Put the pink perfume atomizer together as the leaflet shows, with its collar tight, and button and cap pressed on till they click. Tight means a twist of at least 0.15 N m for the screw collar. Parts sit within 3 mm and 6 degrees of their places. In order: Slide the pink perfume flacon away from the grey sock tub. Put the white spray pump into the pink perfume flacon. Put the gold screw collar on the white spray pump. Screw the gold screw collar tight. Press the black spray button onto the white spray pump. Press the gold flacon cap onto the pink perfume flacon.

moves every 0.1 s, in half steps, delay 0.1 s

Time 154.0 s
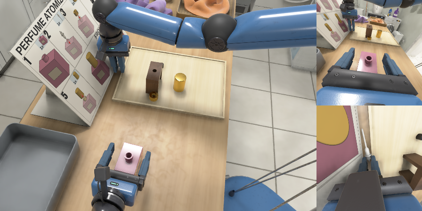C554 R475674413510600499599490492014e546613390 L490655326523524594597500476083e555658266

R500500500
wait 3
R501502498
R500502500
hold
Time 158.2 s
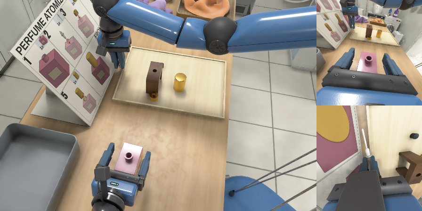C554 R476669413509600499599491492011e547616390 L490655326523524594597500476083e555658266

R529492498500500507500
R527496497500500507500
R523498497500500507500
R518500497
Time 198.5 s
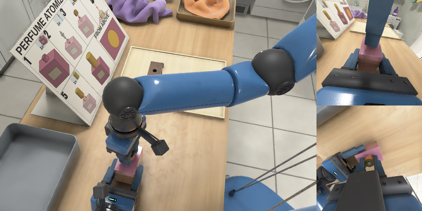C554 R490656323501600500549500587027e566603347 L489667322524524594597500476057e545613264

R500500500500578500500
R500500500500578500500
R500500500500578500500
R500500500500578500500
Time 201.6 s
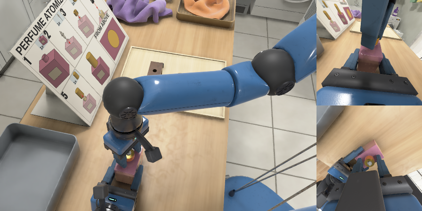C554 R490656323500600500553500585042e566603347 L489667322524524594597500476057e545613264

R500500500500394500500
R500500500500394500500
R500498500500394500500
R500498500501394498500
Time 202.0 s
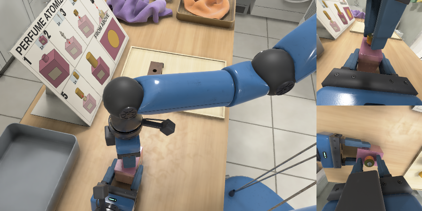C554 R490657323500600500464500593042e566603347 L489667322524524594597500476057e545613264

R500500500500406500500
R501500498500444500500
R502500501500482500500
hold
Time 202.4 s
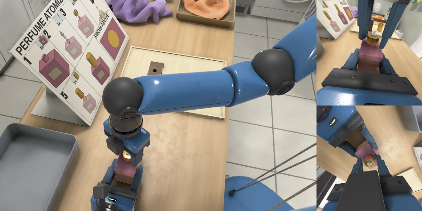C554 R490656323501600500421500561042e566603347 L489667322524524594597500476057e545613264

R500500500
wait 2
R500498500500500500495
hold
R502500501
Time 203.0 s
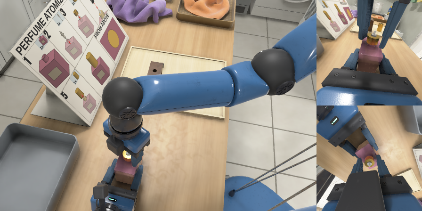C554 R490656323501600500421500561042e566603347 L489667322524524594597500476057e545613264

hold
R500500500500500500495
hold
R500498500500500500495
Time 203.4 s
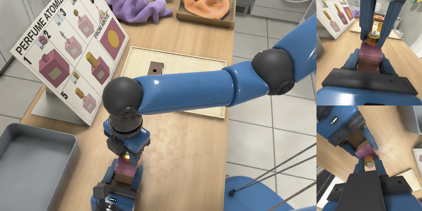C554 R490657323501600500421500561032e566603347 L489667322524524594597500476057e545613264

hold
R500500500500500500495
hold
hold
hold
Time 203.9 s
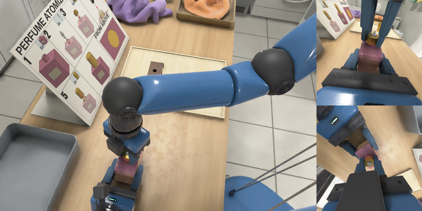C554 R490656323501600500421500561028e566603347 L489667322524524594597500476057e545613264

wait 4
R500500500500508500500
R500500500500536500500
R502500501500564500500
R502500501500576500500
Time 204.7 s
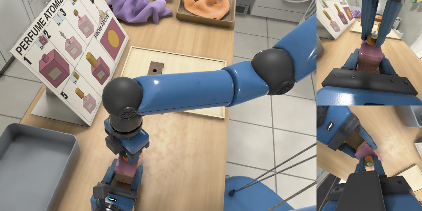C554 R490656323501600500434500575028e566603347 L489667322524524594597500476057e545613264

R502500501500578500500
R500500500500578500500
R500500500500578500500
R500500500500576500500
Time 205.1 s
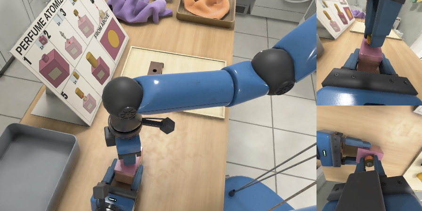C554 R490657323501600500488500599028e566603347 L489667322524524594597500476057e545613264

R500500500500576500500
R502500501500578500500
R502500501500578500500
R502500501501578498500
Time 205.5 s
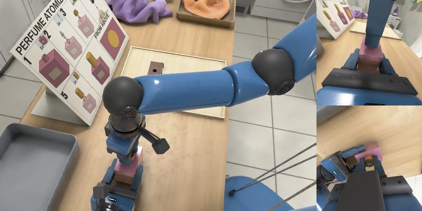C554 R490657323500600499545500589028e566603347 L489667322524524594597500476057e545613264

R500500500501578498500
R500500500500578500500
R500500500500576500500
R500500500500576500500
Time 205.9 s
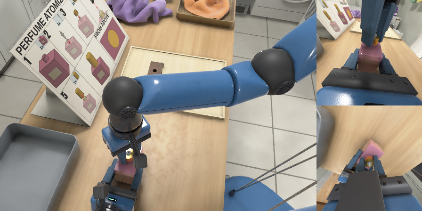C554 R490657323500600499588500548028e566603347 L489667322524524594597500476057e545613264

R500500500500578500500
R500500500500578500500
R500500500500578500500
R500500500500578500500
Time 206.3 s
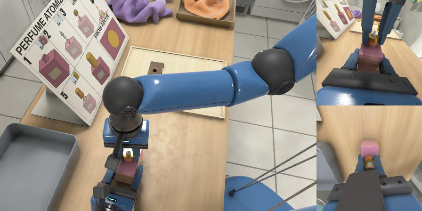C554 R490657323500600499600500490028e566603347 L489667322524524594597500476057e545613264

R500500500500576500500
R500500500500570500500
R500500500500542500500
hold
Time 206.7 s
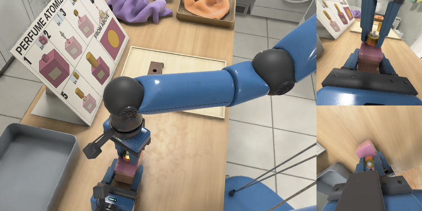C554 R489657323500600499581500441027e566603347 L489667322524524594597500476057e545613264

hold
R500500500500500500515
hold
hold
hold
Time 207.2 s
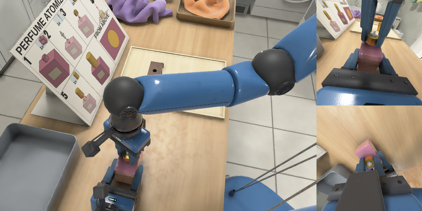C554 R489657323500600499579500439041e566603347 L489667322524524594597500476057e545613264

hold
hold
R500498500500490500500
R500498500500450500500
R502500501500412500500
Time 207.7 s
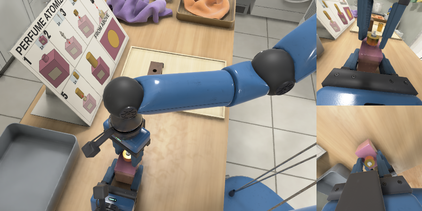C554 R489657323500600499581500442042e566603347 L489667322524524594597500476057e545613264

R503500499500396500500
R503500499500394500500
R500500500500394500500
R500500500500394500500
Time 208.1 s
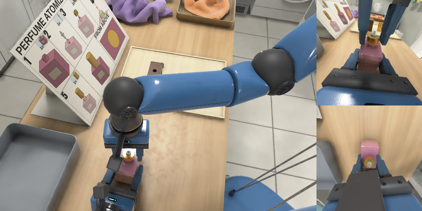C554 R490657323500600499599500512043e566603347 L489667322524524594597500476057e545613264

R500498500500394500500
R500498500500394500500
R500500500500394500500
R502500501500394500500
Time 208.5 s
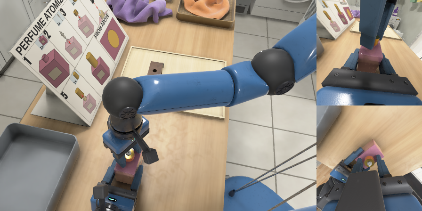C554 R490657323501600499560500580043e566603347 L489667322524524594597500476057e545613264

R502500501500394500500
R500500500500396500500
R500500500501394498500
R500498500500394500500
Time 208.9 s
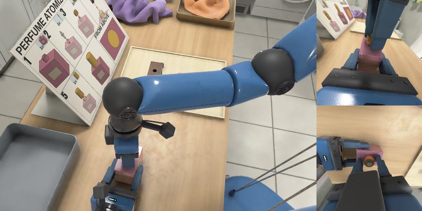C554 R490657323501600500483500598043e566603347 L489667322524524594597500476057e545613264

R500498500500396500500
R500500500500426500500
R500500500500470500500
hold
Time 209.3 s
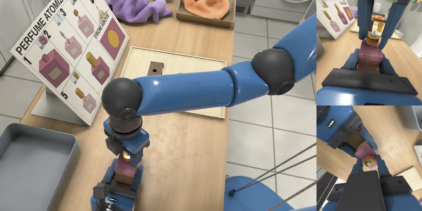C554 R490657323501600501422500563042e565603347 L489667322524524594597500476057e545613264

hold
hold
R502498501500500500495
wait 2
R501500498
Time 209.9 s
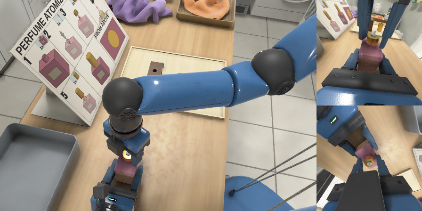C554 R490657323501600501420500561042e566603347 L489667322524524594597500476057e545613264

hold
R500500500500500500495
hold
R500500500500500500495
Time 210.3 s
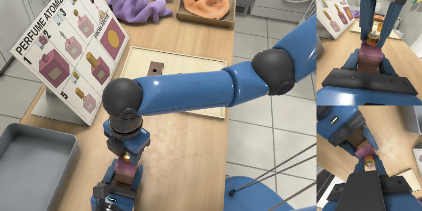C554 R490657323501600501420500561032e566603347 L489667322524524594597500476057e545613264

hold
R500498500500500500495
hold
hold
